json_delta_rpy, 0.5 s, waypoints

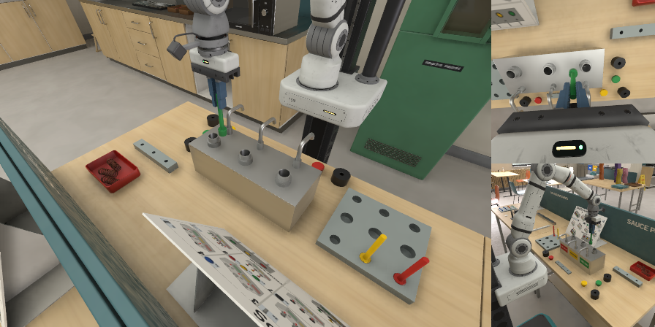R 553 -54 278, 0 1 -100, 0 -100 -1, 11. Base. Camera 903 322 556, -55 -46 -70, -63 78 -2

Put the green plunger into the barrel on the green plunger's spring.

{"arm": {"position": {"x": 0.5, "y": -40.0, "z": -10.1}, "rotation": {"roll": -0.3, "pitch": 0.0, "yaw": 0.0}, "grip": 0.00}, "base": {"forward": -0.1, "left": 0.0, "turn_left": 0.0}}
